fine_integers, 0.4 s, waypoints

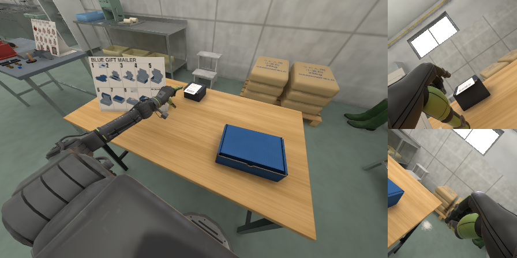R 450 -355 216, 46 21 -86, 79 35 51, 0, tips 14 49 122, 22 52 125, 4 50 124, -13 51 122, -28 53 109. L 571 442 106, 77 -6 -63, -63 4 -77, 71, tips 15 12 123, 15 -104 124, 6 -43 74, -10 -40 66, -21 -39 60. Base. Head 31 49. Camera 87 41 537, 56 34 -75, 52 -85 0
45011,-35516,21611,15223,23332,6385,0,1425,4882,12168,2208,5192,12541,440,5006,12448,-1265,5137,12205,-2761,5283,10926,57097,44155,10605,-16460,17644,-8472,7089,1483,1226,12298,1534,-10400,12430,589,-4325,7432,-979,-3970,6614,-2114,-3904,5965,0,0,0,5467,8492

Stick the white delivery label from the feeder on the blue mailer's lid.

45012,-35523,21565,15225,23337,6374,47,2097,8158,9968,1841,2802,11267,500,3959,11871,-1266,5131,12206,-2774,5351,10924,57138,43523,11169,-15696,17357,-9242,7088,1499,1190,12353,1523,-10536,12413,591,-4324,7421,-992,-3977,6597,-2094,-3905,5964,3,-2,1,5461,8491
